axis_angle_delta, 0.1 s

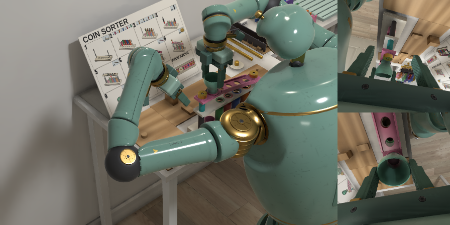R 371 82 210, 0 0 -100, -100 0 0, 55. L 374 225 219, 2 -55 -83, 100 3 0, 70. Base. Camera -605 1068 1241, 59 -49 -64, -64 -77 0

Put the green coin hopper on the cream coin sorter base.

right position: 0.0 0.0 -0.2; rotation: 0.07 0.59 0.80 0.1; gripper: 4.9
left position: 0.0 0.0 0.0
base: 0.0 0.0 0.0
